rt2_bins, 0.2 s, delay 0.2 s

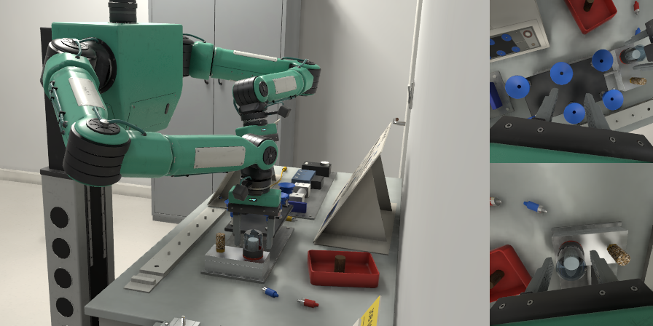R 520 -195 81, -1 1 -100, -98 -19 0, 62. L 464 6 185, 26 -15 -95, -36 -93 5, 44. Base. Camera 936 -1284 575, -36 90 -26, 92 38 3

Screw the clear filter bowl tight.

0 123 127 162 129 103 137 40 128 128 128 128 128 128 152 128 128 128
